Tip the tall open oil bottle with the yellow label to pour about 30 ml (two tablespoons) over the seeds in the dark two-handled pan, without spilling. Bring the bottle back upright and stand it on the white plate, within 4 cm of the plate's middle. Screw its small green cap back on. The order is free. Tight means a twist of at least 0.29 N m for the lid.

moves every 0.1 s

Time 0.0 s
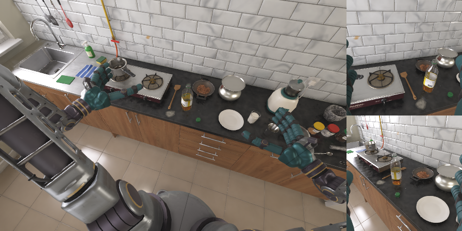C555 R611670360449507586586503551202t500381732i537616735m500616735r463616735e642558256 L427650419556508582583496444202t500620732i537383734m500383734r463383734e395540311

R500498499 L500498499t500499500i500501500m500501500r500501500
R496501503497501499500t500506500i500494500m500494500r500494500 L503503501500501500500t500494500i500506500m500506500r500506500
R490506510494502497500t500511500i500489500m500489500r500489500 L509510504500503500500t500488500i500512500m500512500r500512500
R483509518490503496500t500511500i500489500m500489500r500489500 L515517509500504501500t500489500i500512500m500512500r500512500
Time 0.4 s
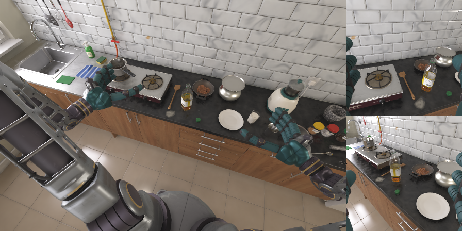C555 R608673364451513586587504549190t500389733i537607735m500607735r463607735e640556257 L430654421559508581581497441189t500610732i537393735m500393735r463393735e394542314

R478511523486503495500t500509499i500489499m500489499r500489499 L518521511500505501500t500491500i500511500m500511500r500511500
R476513526484504494500t500507499i500489499m500489499r500489499 L520523512500506501500t500493500i500511500m500511500r500511500
R475514527483505493500t500506500i500489500m500489500r500489500 L523526512499506501500t500494500i500511500m500511500r500511500
R474515527483505492500t500507500i500488500m500488500r500488500 L525527513499506501500t500494500i500511500m500511500r500511500
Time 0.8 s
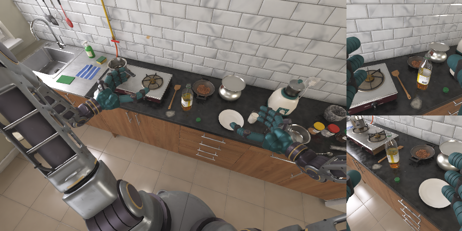C555 R598680375458536583590508542167t500398732i537593734m500593734r463593734e631547261 L440665426566509574575497434166t500602733i537407735m500407735r463407735e392551325

R475514527483505492500t500508500i500487500m500487500r500487500 L526527514499506502500t500493500i500511500m500511500r500511500
R475515527482505492500t500508500i500488500m500488500r500488500 L526528514499506502500t500492500i500511500m500511500r500511500
R475514528482505492500t500509499i500488500m500488500r500488500 L526528513499506502500t500491499i500511500m500511500r500511500
R475514528482505492500t500509499i500487500m500487500r500487500 L526527513499506502500t500491499i500512500m500512500r500512500
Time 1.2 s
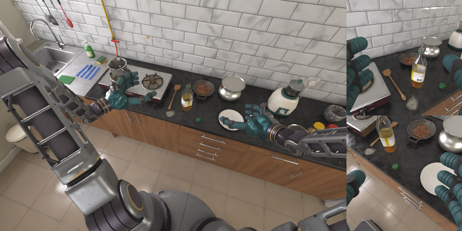C555 R587689388467560573593509534141t500408732i537577734m500577734r463577734e621540268 L451678433574510567567498426143t500592732i537421735m500421735r463421735e392563337

R474514528483504492500t500510500i500488500m500488500r500488500 L526527514499506502500t500490499i500512500m500512500r500512500
R475514528483504492500t500511500i500488500m500488500r500488500 L526528514499506502500t500490500i500505500m500505500r500505500
R475515529483505492500t500512500i500488500m500488500r500488500 L526528514499506502500t500489500i500504500m500504500r500504500
R475515530483505492500t500512500i500488500m500488500r500488500 L526527513499506502500t500489500
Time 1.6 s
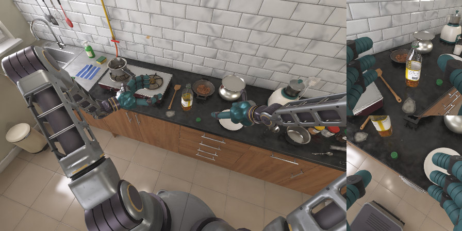C555 R576698400478579557596507527113t500421732i537562734m500562734r463562734e611540281 L462691439581511558559499419123t500580732i537429735m500429735r463429735e394576348

R475514530484505492500t500512500i500488500m500488500r500488500 L526527513499506502500t500495500i500500499m500500499r500500499
R477515530484505492500t500511500i500488500m500488500r500488500e469515551 L527527513499506503500t500495500i500505500m500505500r500505500
R476516531484504492500t500512500i500488500m500488500r500488500e468520554 L527527513499506503500t500499500i500501500m500501500r500501500
R474517532485504492500t500512500i500488500m500488500r500488500e468528556 L527527514499506502500t500495500
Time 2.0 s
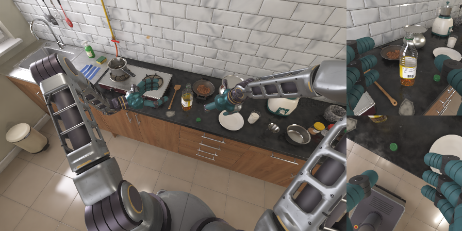C555 R565706412490593535598503519085t500434732i537548734m500548734r463548734e601547301 L474704446586514548549499413115t500576732i537432734m500432734r463432734e399589358

R474520532485505493500t500512500i500495500m500495500r500495500e466534557 L527527514499505502500t500495500i500502500m500502500r500502500
R476527529487504494500t500512500i500495500m500495500r500495500 L526527514500505502500t500487500i500506500m500506500r500506500
R479535526489503495500t500512500i500496500m500496500r500496500 L526526514500505502500t500499500i500500501m500500501r500500501
R484544521492502496500t500512500 L526528512499505502500t500501500i500497500m500497500r500497500
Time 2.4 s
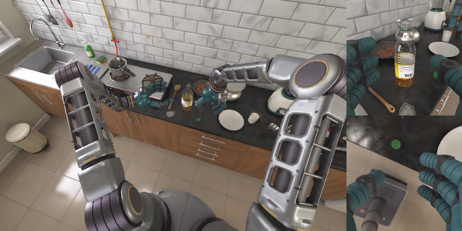C555 R555720423499599513599499513064t500448732i537541734m500541734r463541734e589565323 L485717452591515539540499408106t500569732i537434735m500434735r463434735e406603366

R487547517495501498500t500501500i500499500m500499500r500499500 L525529512500505502500
R490549513497501499500t500506498i500496499m500496499r500496499e483548532 L522530509500503502500
R491548512498501500500t500503500i500500501m500500501r500500501e484549528 L518530506500501502500
R492545511498501500500t500505500i500501500m500501500r500501500e485548524 L514528504
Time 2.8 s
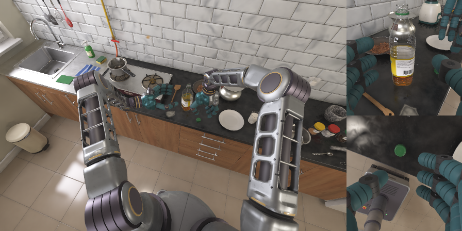C555 R550741429500600503599499512057t500454731i537539735m500539735r463539735e581586338 L494731457593517533533500406111t500571732i537431735m500431735r463431735e413618372

R493540510499501500500i500501500m500501500r500501500e487545520 L510526502
R494532509499501500500t500504499i500498499m500498499r500498499e488539515 L508521501
R495526506500501500500t500510498i500494499m500494499r500494499 L506518500
R498515504501500500500t500502500i500499500m500499500r500499500 L504511500
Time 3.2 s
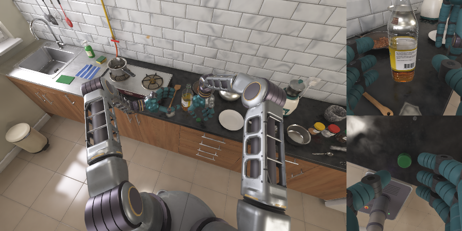C555 R547755432500600498599500510048t500460731i537536734m500536734r463536734e576603344 L497741458593517534534500406111t500571732i537431735m500431735r463431735e415629373

R500505501t500506499i500498500m500498500r500498500
Rt500497502i500504501m500504501r500504501
Rt500497501
L501498498
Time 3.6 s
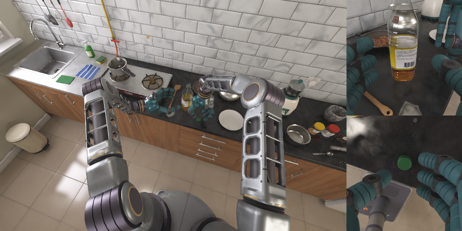C555 R547756433500600500599500511051t500460732i537539734m500539734r463539734e576604345 L497742458592517535535500406111t500571732i537431735m500431735r463431735e415629374

hold
hold
R501497498 L502497498
R501497497 L502496497
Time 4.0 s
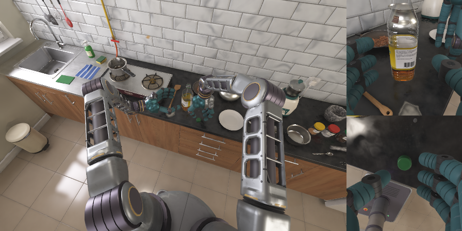C555 R547756433500600500599500511053t500458732i537540735m500540735r463540735e576604345 L498742458592517535535500406111t500571732i537431735m500431735r463431735e415629374

hold
hold
R501498499
R501499499t500502500i500497500m500497500r500497500 L502499500t500497500i500503500m500503500r500503500
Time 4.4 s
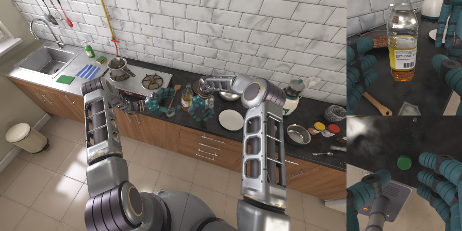C555 R547756433500600500599500511053t500458732i537540735m500540735r463539735e576604345 L498742458592517535535500406111t500571732i537431735m500431735r463431735e415629374

R500505498500500499500t500504499i500497499m500497499r500497499 L509501502t500495500i500505500m500505500r500505500
R500511498500500497500t500502500i500498500m500498500r500498500 L518502505i500505500m500505500r500505500
R499515497500500496500t500505499i500497500m500497500r500497500 L525504508t500495500i500505500m500505500r500505500
R499516498501500497500t500510497i500495499m500495499r500495499 L527505510t500495500i500505500m500505500r500505500
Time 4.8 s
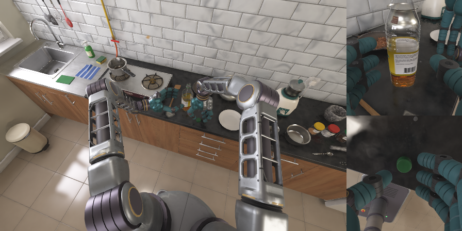C555 R547761432504600500599496511046t500462731i537536734m500536734r463536734e573607346 L505744461592517534535500406100t500565732i537437735m500437735r463437735e419632375

R500516498501500498500t500502500i500499500m500499500r500499500 L529505510i500502500m500502500r500502500e520514505
R501516498t500497501i500502500m500502500r500502500 L529504510t500488499i500506500m500506500r500506500e521513505
R501513499501500499500 L526505508500498501500t500497500i500502500m500502500r500502500e520512505
R501512497t500496501 L521504506t500501500i500501500m500501500r500501500e514510503
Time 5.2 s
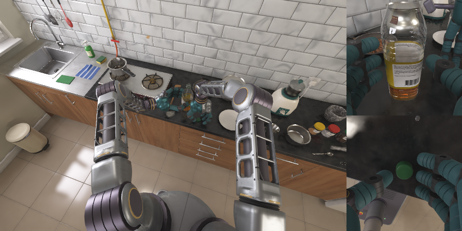C555 R547769432506600500599494511046t500462731i537536734m500536734r463536734e571612348 L517747466592517534535500406089t500558732i537441735m500441735r463441735e427637377

R500507499 L515501504e510509502
R500504498 L511500502
R501504498 L506500501
hold
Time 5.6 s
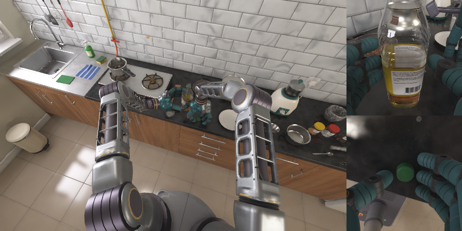C555 R546770433505600500599495511046t500463731i537537734m500537734r463537734e571614348 L521748468592517535536500407092t500561732i537441735m500441735r463441735e430638378

hold
R501503498t500496502
hold
hold
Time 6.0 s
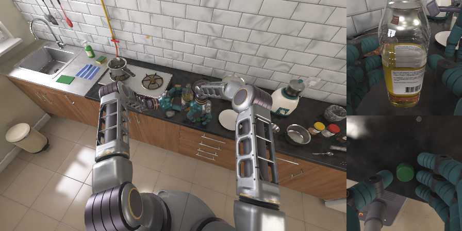C555 R546770433505600500599495511046t500462731i537537734m500537734r463537734e571614348 L520748468592517535536500407092t500562732i537441735m500441735r463441735e430638378

Rt500495502 L501497499
R501503498 L500497499
hold
Rt500494502
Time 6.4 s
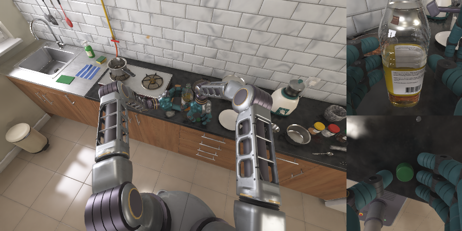C555 R547770433505600500599495511047t500462731i537537734m500537734r463537734e571614348 L520748468592518535536500407092t500562732i537441735m500441735r463441735e430638378

hold
Rt500495502 Lt500499500i500501500m500501500r500501500
Rt500503501i500496500m500496500r500496500 Lt500494500i500506500m500506500r500506500
Lt500488500i500512500m500512500r500512500
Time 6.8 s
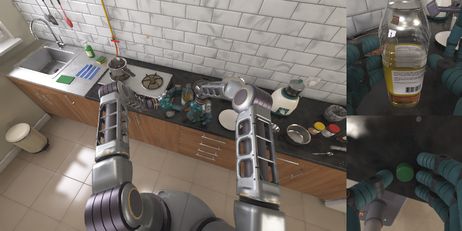C555 R546770433505600500599495511044t500463732i537535734m500535734r463535734e571614348 L520748468592518535536500407086t500559732i537444735m500444735r463444735e430638378

Rt500504500i500496500m500496500r500496500 Lt500488500i500512500m500512500r500512500
Rt500504500i500496500m500496500r500496500 Lt500488500i500512500m500512500r500512500
Rt500504500i500496500m500496500r500496500 Lt500499500i500500499m500501500r500500499
Rt500504500i500496500m500496500r500496500 Lt500489498i500504499m500504499r500504499
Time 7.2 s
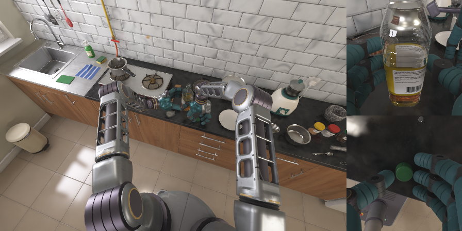C555 R546770433504600500599496511036t500466732i537530734m500530734r463530734e571614348 L520747468592518535536500407076t500554733i537450735m500450735r463451735e430638378

Rt500503500i500499500m500499500r500499500 Lt500479495i500508498m500509498r500508498
Rt500511497i500496499m500496499r500496499 Lt500473493i500513498m500513497r500512498
Rt500519494i500492498m500492498r500492498 Li500513497
Rt500522492i500490497m500490497r500490497 Lt500474493i500514497m500515497r500514497
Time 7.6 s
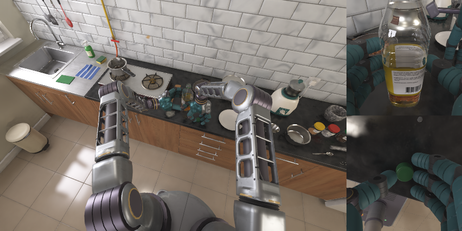C555 R546770433505600500599495511030t500473730i537524733m500530734r463524733e571614348 L520748468592518535536500407073t500552732i537451734m500451735r463451735e430638378

Rt500515495i500494498m500489497r500494498
Rt500511497
Rt500506499i500501501m500488498r500501501
Rt500503500i500502502m500490498r500502502
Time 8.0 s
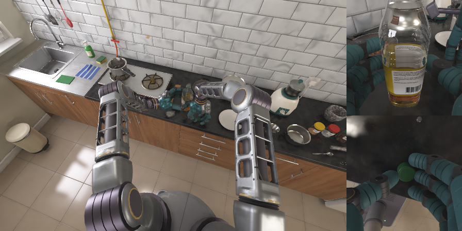C555 R546770433506600501599494511029t500475730i537520732m500532735r463520732e570614348 L520748468592518535536500407073t500552732i537451734m500451735r463451734e430638378

Rt500501500i500503501m500491498r500503501
R502501497t500501500i500501500m500496499r500501500
R501499497i500498499m500501500r500498499
R501498498t500500499i500499499r500499499
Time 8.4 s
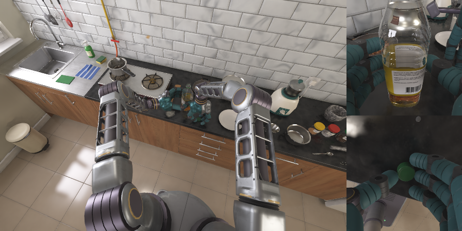C555 R547770432506600501599494511032t500473730i537522732m500533735r463522732e570613348 L520747468592518535536500407073t500552732i537451734m500451735r463451734e430638378

R501497500t500499499i500501499m500502499r500501499
R501496501t500498500i500502500m500502500r500502500
R500497503t500497500i500504500m500503500r500504500
R500499503t500491501i500510501m500505500r500510501
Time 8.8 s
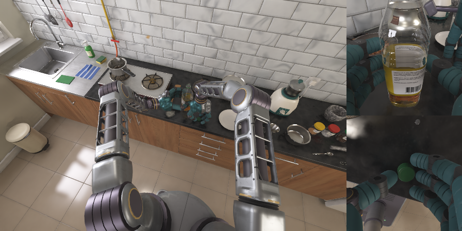C555 R547769434506600500599494511036t500472730i537523732m500536735r463523732e570614348 L520747468592518535536500407073t500552732i537451734m500451735r463451734e429638378

R500501500t500491502i500511502m500503500r500511502
R500501499t500492501i500509502m500500499r500509502
Rt500494502i500505502r500505502
Rt500493502i500503501m500498500r500503501
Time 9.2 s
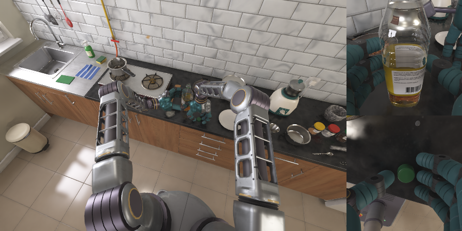C555 R547770434506600500599494511043t500466730i537535734m500537734r463535734e570615348 L520748468592518535536500407073t500552732i537451734m500451735r463451734e429638378

R500500498t500493502m500499500
Rt500495502i500499500r500499500
R500500500t500502501i500495500m500495500r500495500
R499499502
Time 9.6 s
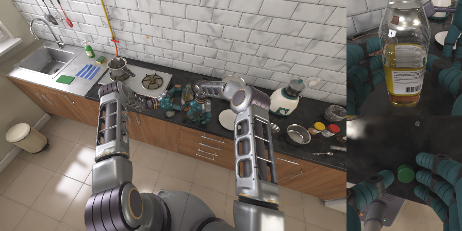C555 R546770435505600500599495511041t500466731i537533734m500534735r463533734e570615348 L520748468592518535536500407073t500552732i537451734m500451735r463451734e429638378

R499499503t500503501i500495500m500495500r500495500
Rt500503501i500496500m500495500r500496500
Rt500502500i500499500m500498500r500499500
Rt500509497i500495499m500495499r500495499
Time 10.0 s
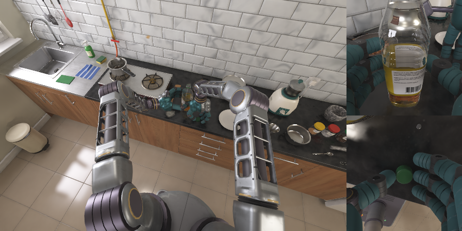C555 R546770435505600500599495511034t500468732i537529734m500531735r463529734e570616349 L520748468592518535536500407073t500552732i537451734m500451735r463451734e430638378

Rt500515494i500493497m500492497r500493497
Rt500514495i500493498r500493498
Rt500510497m500490497
R501499498t500506499i500499500r500499500
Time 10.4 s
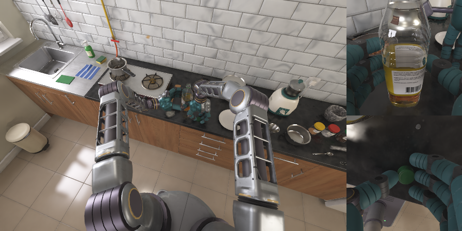C555 R546770435506600500599494511031t500474730i537522732m500533735r463522732e569616349 L520748468592518535536500407073t500552732i537451734m500451735r463451734e430638378

Rt500504500m500490498
Rt500503499i500502501m500491498r500502501
Rt500502499i500503501m500493498r500503501
R503491498t500501500m500494499e500499499
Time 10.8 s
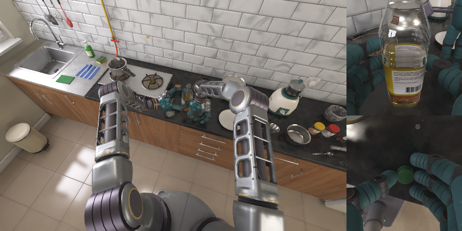C555 R546770435506600500599494511032t500472731i537524733m500532735r463524733e569616349 L520748468592518535536500407073t500552732i537451734m500451735r463451734e430638378

R507479496t500499500i500503501m500495499r500503501e502488498
R513466495m500494499 L501491499
R518460492501500500500t500501500 L501480498
R526459489502499500500 L505470499499499499500
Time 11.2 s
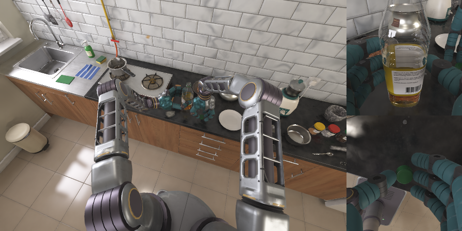C555 R552756433506600503599493511033t500469732i537526734m500530735r463526734e574604345 L520743467592517536537499407073t500552732i537451734m500451735r463451734e429635377

R533461485502498500500t500504499i500499500r500499500 L510469499496499498500
R539465483503498500500e528468482 L517475501493499497500
R541467483504498500500e527469480 L523483503490498495500
R542467483503497500500t500503499i500501500r500501500e527471478 L528489504488497494500
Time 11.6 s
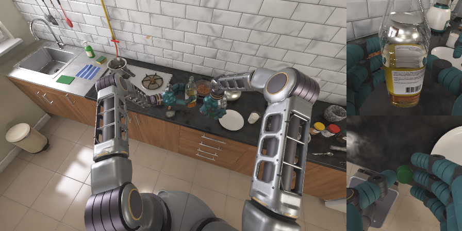C555 R569742427507599511599492514032t500470732i537525734m500530735r463525734e585585336 L528735469592517537539485409073t500552732i537451734m500451735r463451734e430627378

R541468483503497500500t500502500m500496499 L530491504487496493500
R541467484503498500500 L532489504487496492500
R541468482503498499500m500497499 L533490503486495493500
R541467482504497499500 L534489504485495493500
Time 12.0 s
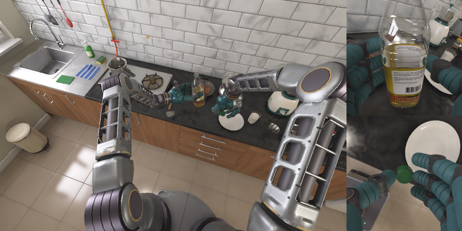C555 R586728421507598518598490518033t500469732i537526734m500530735r463526734e597570323 L542731472591514539541462417073t500552732i537451734m500451735r463451734e436628379

R540467483504497499500t500501500e523480472 L534488504485495493500e520502503
R540466484503496498500i500501500r500501500e520481473 L533490504485495493500e521503503
R539466484502494497500e518483473 L533492504485495493500
R538465484503492496500i500501501r500501501e516483472 L530494503485496492500
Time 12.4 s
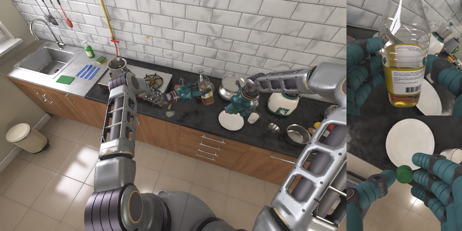C555 R601716416508597525596486524033t500469732i537527734m500530735r463527734e605558309 L554728475590513541540442430073t500552732i537451734m500451735r463451734e443628381

R537465483502490494500m500498500 L526499502485496491500
R536463484502489492500 L522502503485496491500
R535463485502488492500t500501499 L520505502486497491500
R536465485502488492500m500498499 L518507502486498490500
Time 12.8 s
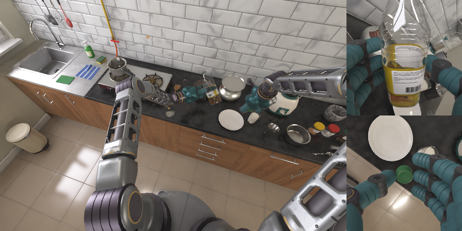C555 R617700409513594532589475539033t500469732i537527735m500530735r463527735e610548293 L565730477590510542533422447073t500552732i537451734m500451735r463451734e449634381

R536466485502487491500 L518509501486498490500
R533469486501486491500 L518509502486497491500
R530474487500486491500 L517508502486497491500
R527480488499486491500t500502499m500497499e505496487 L515507501487497491500
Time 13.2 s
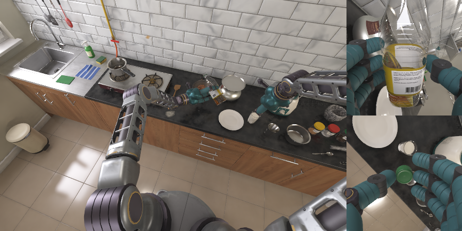C555 R634686404518590539572461558033t500469732i537527735m500530735r463527735e614542280 L574735479591505542520407468073t500552732i537451734m500451735r463451734e454645381

R523485490498486491500t500503499i500499499 L514507501488497492500
R519488491498487491500r500499499 L512506501489498493500
R516490492498489492500t500503499 L511505501490498493500
R513491494498491493500t500504499i500499500m500496499 L511504501491498494500
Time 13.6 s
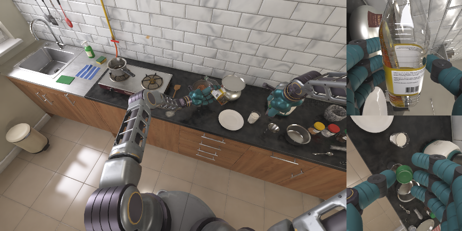C555 R641682401521589540555455570033t500469732i537526734m500530735r463526734e615540274 L579738480590502543511402482073t500552732i537451734m500450735r463451734e459654379

R511492495499493494500t500505499r500499500 L510504500491498494500
R506494496499495497500t500505499i500499500m500495499 L508502501492498495500
L506503500494498496500
Rt500503499m500495499 L505501500495499497500
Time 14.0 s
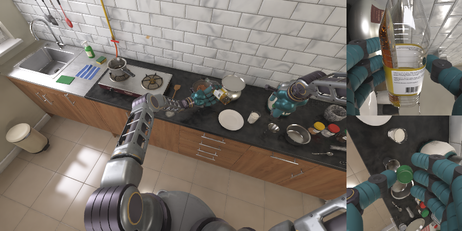C555 R645681400522589541547454575032t500470732i537525734m500531735r463526734e616540272 L584741481590500544503400495073t500552732i537451734m500450735r463451734e462659378

R499499499500501499500t500502499m500496498 L504501499496499497500
Rt500501500i500501500m500496499r500501500 L503500500497499498500
L501500499497499498500
Rt500501500m500497499 L500497499
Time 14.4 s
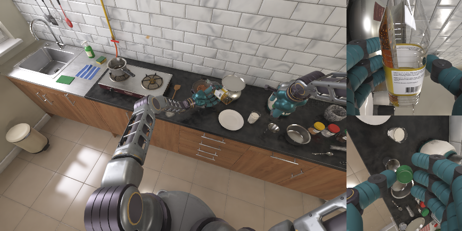C555 R645681400523588541547453575033t500469732i537526734m500531735r463526734e615539272 L585742481589500545499400500073t500552732i537451734m500450735r463451734e464662377

hold
hold
hold
hold
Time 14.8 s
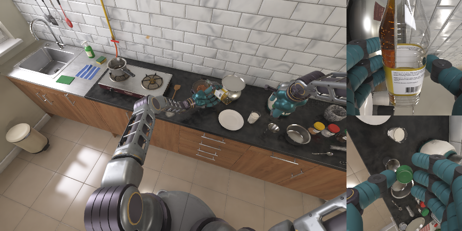C555 R645681400523588541547453575033t500469732i537526734m500530735r463526734e615539272 L585742481589500545499400500073t500552732i537451734m500450735r463451734e464662377

hold
R497497499 L498497499
hold
hold
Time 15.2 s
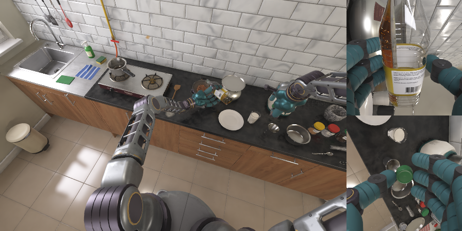C555 R644681400523588541547453575033t500469732i537526734m500530735r463526734e615539272 L585742481589500545499400500073t500552732i537451734m500450735r463451734e464662377

L498497498
hold
hold
hold
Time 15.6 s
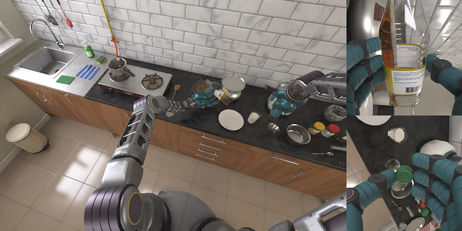C555 R644681400523588540547453575033t500469732i537526734m500530735r463526734e615539272 L585742481589500545500400500073t500552732i537451734m500450735r463451734e464661377

hold
hold
hold
hold
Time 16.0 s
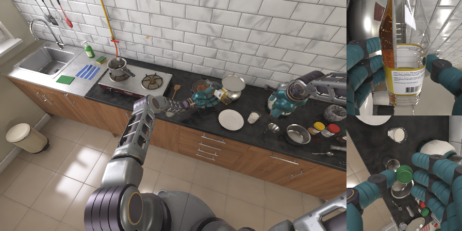C555 R644681400523588540547453575033t500469732i537526734m500530735r463526734e615539272 L585742481589500545499400500073t500552732i537451734m500450735r463451734e464661377

hold
hold
hold
hold
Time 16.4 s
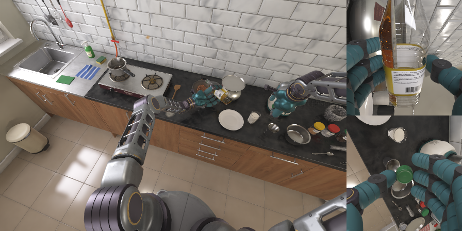C555 R644681400523588540547453575033t500469732i537526734m500530735r463526734e615539272 L585742481589500545499400500073t500552732i537451734m500450735r463451734e464661377

hold
L499497499
hold
hold
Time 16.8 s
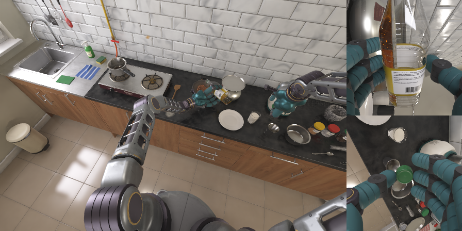C555 R644681400523588540547453575033t500469732i537526734m500530735r463526734e615539272 L585742481589500545499400500073t500552732i537451734m500450735r463451734e464662377

hold
hold
hold
hold
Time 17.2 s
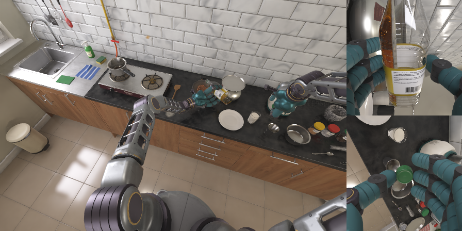C555 R644681400523588540547453575033t500469732i537526734m500530735r463526734e615539272 L585742481589500545499400500073t500552732i537451734m500450735r463451734e464662377

hold
L499495499499500499500
L499494500498500499500
L498493500498500498500
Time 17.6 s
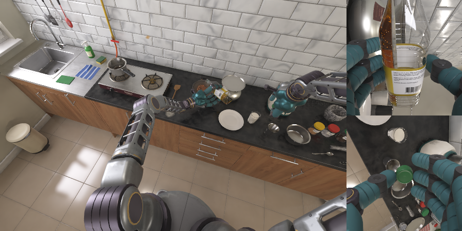C555 R644681400523588540547453575033t500469732i537526734m500530735r463526734e615539272 L585741481589500545498400502073t500552732i537451734m500450735r463451734e464661378

L498494500498500498500
L498494500498500498500
L499493500
L499494500498500499500
